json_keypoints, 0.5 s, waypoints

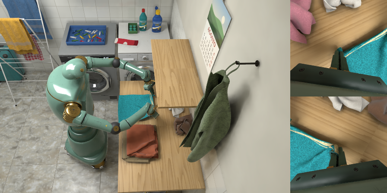R 671 -90 897, 32 28 -91, 65 -76 0, 3. L 672 144 897, 33 -27 -90, -62 -79 1, 3. Base. Camera 482 -1067 2450, 6 60 -80, 100 -6 3
{"right": {"points": [632.6, -123.6, 1005.8, 663.9, -81.7, 897.2, 678.7, -99.2, 897.1]}, "left": {"points": [631.6, 176.1, 1005.2, 664.4, 134.8, 896.8, 678.7, 153.1, 896.7]}, "base": [0.0, 0.0, 0.000]}

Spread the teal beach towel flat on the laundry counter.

{"right": {"points": [616.4, -131.2, 1017.8, 651.7, -87.7, 911.2, 665.0, -103.3, 911.2]}, "left": {"points": [615.6, 178.4, 1017.5, 652.4, 136.4, 910.8, 665.4, 153.0, 910.8]}, "base": [0.1, -0.2, 0.000]}
